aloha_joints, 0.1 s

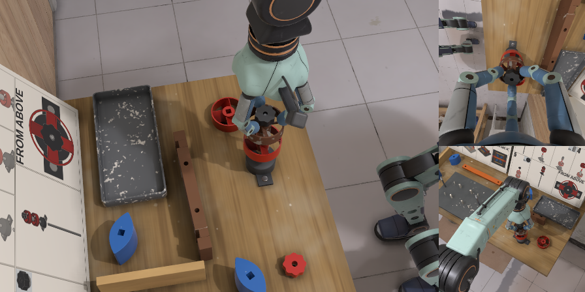R joints -4 21 81 -1 68 30, 523 31 1004, 0 0 -100, 90 -44 0, 33, tips 0 -25 146, 21 12 147, -21 12 146. Torso joints 205. Base. Camera 681 464 1684, -10 -50 -86, -97 22 -1
[-0.061, 0.363, 1.414, -0.012, 1.181, 0.518, 0.23, 0.000, -0.025, 0.146, 0.021, 0.012, 0.147, -0.021, 0.012, 0.146, 0.205, 0.000, 0.000, 0.000]

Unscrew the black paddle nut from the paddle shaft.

[-0.061, 0.363, 1.414, -0.012, 1.181, 0.515, 0.18, 0.000, -0.020, 0.146, 0.016, 0.009, 0.147, -0.017, 0.010, 0.146, 0.205, 0.000, 0.000, 0.000]
